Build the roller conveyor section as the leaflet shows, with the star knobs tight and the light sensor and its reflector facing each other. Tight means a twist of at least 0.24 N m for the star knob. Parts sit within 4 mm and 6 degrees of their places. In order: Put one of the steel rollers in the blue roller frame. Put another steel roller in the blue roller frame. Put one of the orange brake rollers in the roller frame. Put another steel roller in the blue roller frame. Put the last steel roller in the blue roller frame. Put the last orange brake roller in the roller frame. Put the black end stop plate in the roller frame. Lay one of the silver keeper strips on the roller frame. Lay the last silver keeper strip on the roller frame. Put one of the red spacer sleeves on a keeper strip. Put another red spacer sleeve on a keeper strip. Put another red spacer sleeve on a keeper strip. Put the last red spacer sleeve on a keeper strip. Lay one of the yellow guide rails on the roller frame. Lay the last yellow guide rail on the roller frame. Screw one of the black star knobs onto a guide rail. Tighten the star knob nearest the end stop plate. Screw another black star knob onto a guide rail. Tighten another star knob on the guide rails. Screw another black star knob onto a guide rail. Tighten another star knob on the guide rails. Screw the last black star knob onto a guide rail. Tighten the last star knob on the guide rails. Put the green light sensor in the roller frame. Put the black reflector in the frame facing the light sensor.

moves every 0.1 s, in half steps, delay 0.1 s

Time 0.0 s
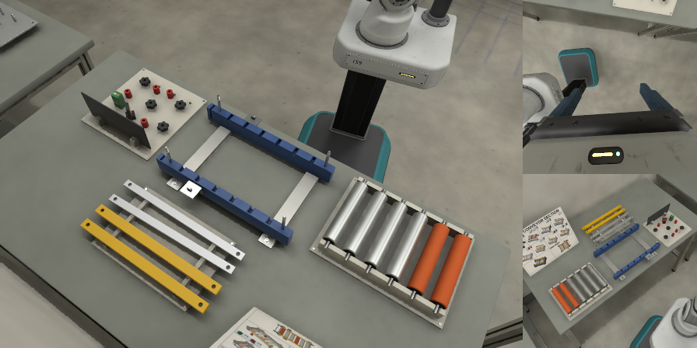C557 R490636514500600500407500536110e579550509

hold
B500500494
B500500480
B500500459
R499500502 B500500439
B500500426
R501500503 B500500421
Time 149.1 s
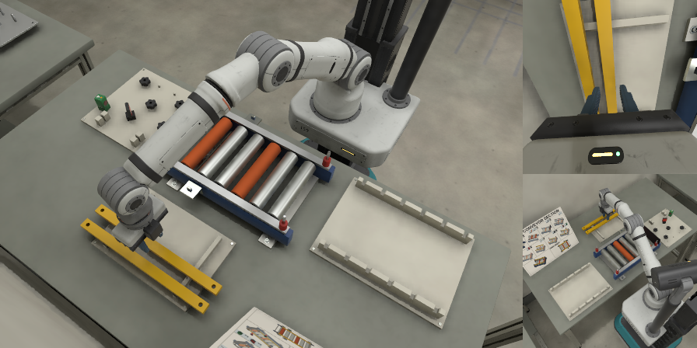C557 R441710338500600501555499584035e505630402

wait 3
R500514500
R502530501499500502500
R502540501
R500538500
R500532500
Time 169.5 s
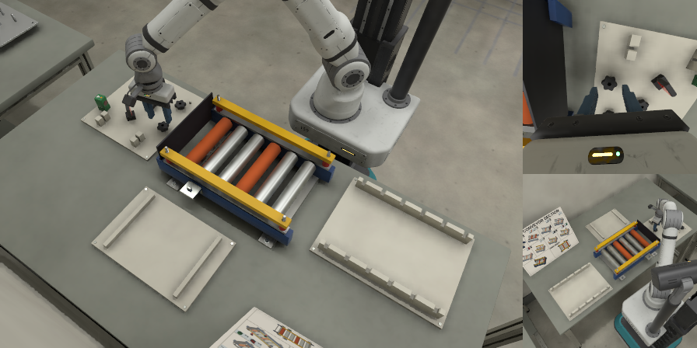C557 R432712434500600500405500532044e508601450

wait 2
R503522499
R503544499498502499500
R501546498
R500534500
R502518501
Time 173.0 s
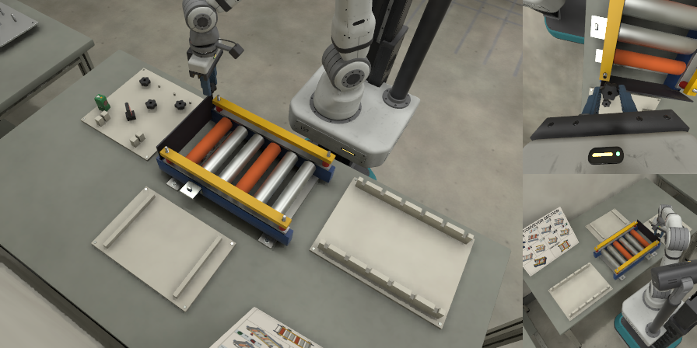C557 R472688441501600500477500403033e551584459

R518508502498478499500
R508508501500490500500
R502504501
hold
R500500500500500500500
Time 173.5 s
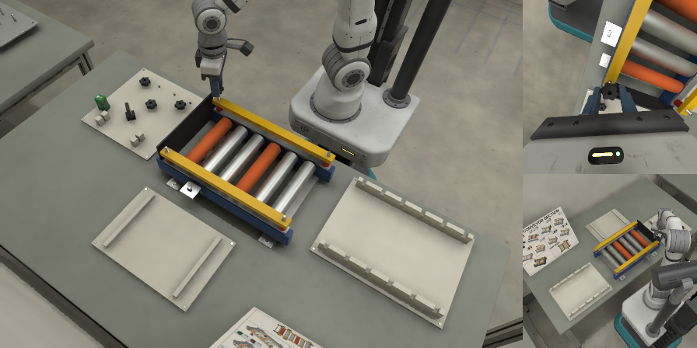C557 R474690441501600500488500401033e552584460

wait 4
R500502500
R500506500
R502510501
R502512501
R502512501
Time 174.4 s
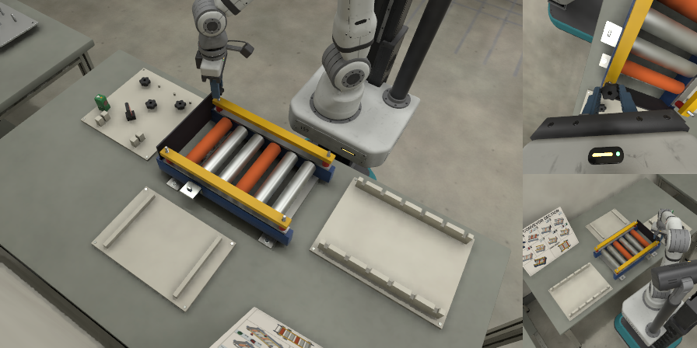C557 R474692441501600500488500401033e551584460

R500512500
R500512500
R500512500
R500510500
R500508500
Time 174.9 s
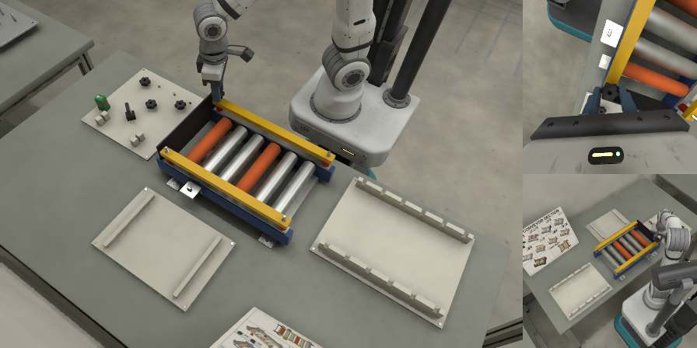C557 R474695441501600500488500401033e549584459

hold
R500502500
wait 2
R500502500499548502500
R500502500499596502500
R500502500500618500500
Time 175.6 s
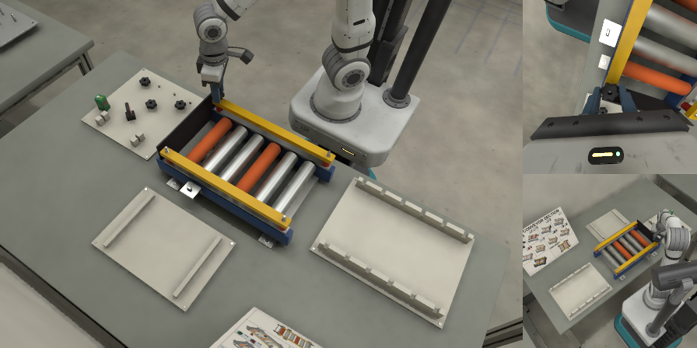C557 R474695441500600500466500406033e549584459

R500502500500620500500
R500502500500620500500
R500502500500620500500
R500502500500620500500
R500502500500620500500
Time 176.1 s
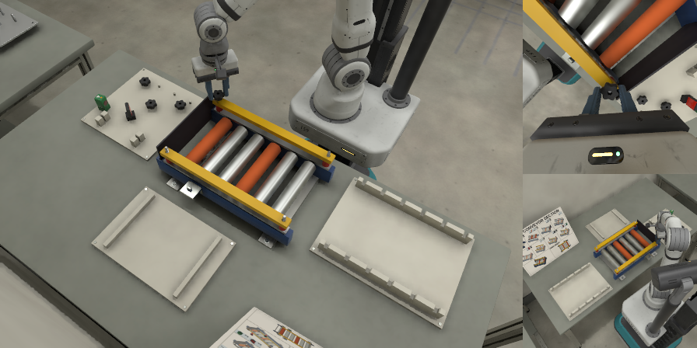C557 R474695441500600500403500476033e549584459

R500502500500620500500
R500502500500620500500
R500502500500620500500
R500502500500620500500
R500502500500620500500
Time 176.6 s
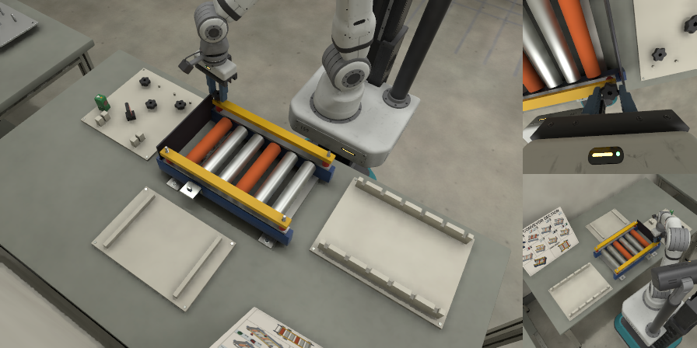C557 R474695441500600500433500575033e549584459

R500502500500622500500
R500502500500622500500
R500502500500620500500
R500502500500620500500
R500502500500620500500
